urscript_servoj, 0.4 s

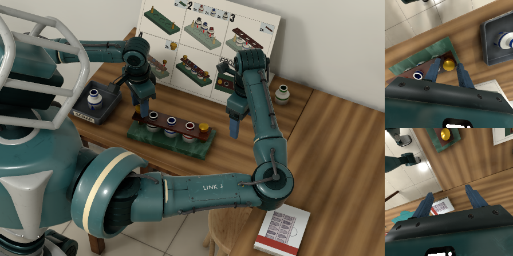R joints 81 53 -68 96 86 -105 -46, 482 -286 203, 0 0 -100, 100 -5 0, 77. L joints 71 16 -75 87 70 -98 -141, 472 27 89, 0 0 -100, 47 88 0, 41. Torso joints 363. Base. Camera -505 -719 1412, 56 33 -76, 53 -85 2
servoj([1.4144, 0.9180, -1.1868, 1.6708, 1.4991, -1.8341, -0.7998]) # right
rq_move(77) # right
servoj([1.2334, 0.2751, -1.3106, 1.5158, 1.2300, -1.7092, -2.4548]) # left
rq_move(161) # left
set_torso([0.363])
set_base([0.000, 0.000, 0.0000])

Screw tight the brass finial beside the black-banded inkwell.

servoj([1.1956, 0.2634, -1.2587, 1.5142, 1.1888, -1.7475, -1.9655]) # left
